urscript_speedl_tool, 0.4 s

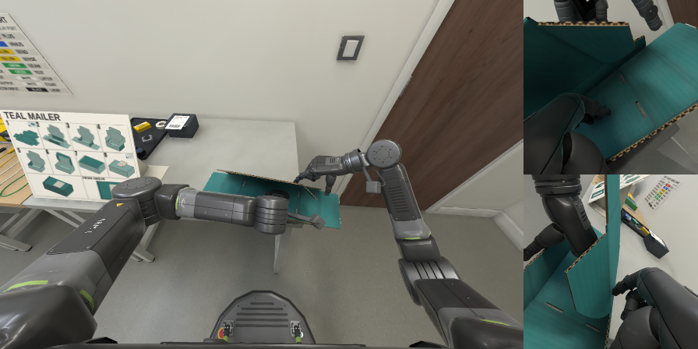R 160 454 355, -20 98 7, -93 -21 30, 67, tips 15 -12 123, 16 97 126, 6 43 74, -10 40 66, -21 39 60. L 59 519 287, 0 100 3, -23 3 -97, 96, tips 15 12 123, 21 -104 125, 4 -106 125, -12 -106 121, -28 -103 103. Base. Camera 1384, 0 74 67, 100 0 0

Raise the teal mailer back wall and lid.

speedl(in_tool([-0.020, -0.002, 0.046, 0.34, 0.02, -0.10]), a=5) # right
rq_move(78) # right
set_thumb([0.000, 0.000, 0.000]) # right
set_index([0.000, 0.000, 0.000]) # right
set_middle([0.000, 0.000, 0.000]) # right
set_ring([0.000, 0.000, 0.000]) # right
set_little([0.000, 0.000, 0.000]) # right
speedl(in_tool([0.000, 0.000, 0.000, 0.00, 0.00, 0.00]), a=5) # left
rq_move(0) # left
set_thumb([0.000, 0.000, 0.000]) # left
set_index([0.000, 0.000, 0.000]) # left
set_middle([0.000, 0.000, 0.000]) # left
set_ring([0.000, 0.000, 0.000]) # left
set_little([0.000, 0.000, 0.000]) # left
set_base([0.000, 0.000, 0.000])
